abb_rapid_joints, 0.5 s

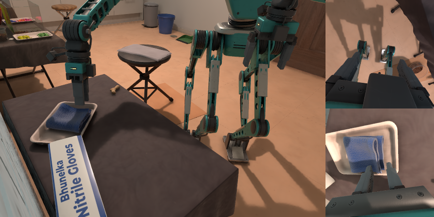R joints 7 63 -19 69 -108 58 73, 401 -565 58, 24 1 -97, -97 -7 -24, 33. L joints 67 15 -83 107 69 -97 90, 347 -8 204, 0 0 -100, 0 -100 0, 94. Torso joints 16. Camera 976 -285 432, -83 -2 -56, -6 100 5
T_ROB_R: MoveAbsJ [6.8,63.4,-18.9,68.9,-107.9,57.8,72.8], vmax, fine, tool0;
T_ROB_R: g_MoveTo 33.3;
T_ROB_L: MoveAbsJ [66.9,14.8,-83.5,106.9,68.6,-96.6,89.5], vmax, fine, tool0;
T_ROB_L: g_MoveTo 94.0;
Set_torso [15.8];

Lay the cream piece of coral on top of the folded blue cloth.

T_ROB_R: MoveAbsJ [3.6,69.0,-18.2,73.6,-103.0,60.5,60.5], vmax, fine, tool0;
T_ROB_R: g_MoveTo 47.9;
